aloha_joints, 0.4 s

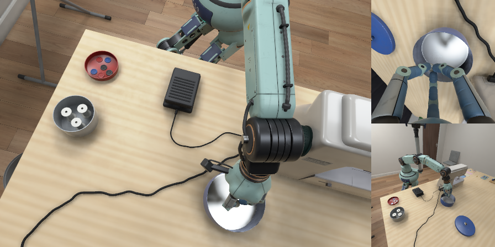R joints -59 60 35 -7 60 -131, 379 665 102, 13 30 -95, -97 -15 -18, 7, tips 0 -14 146, 6 3 146, -11 7 146. Torso joints 159. Camera 551 591 691, -26 -24 -93, -85 52 10
[-1.023, 1.054, 0.610, -0.127, 1.049, -2.286, 0.05, 0.000, -0.014, 0.146, 0.006, 0.003, 0.146, -0.011, 0.007, 0.146, 0.159]

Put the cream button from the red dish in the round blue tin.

[-1.017, 1.100, 0.609, -0.126, 0.992, -2.296, 0.00, 0.000, -0.010, 0.145, 0.002, 0.001, 0.143, -0.007, 0.004, 0.143, 0.159]
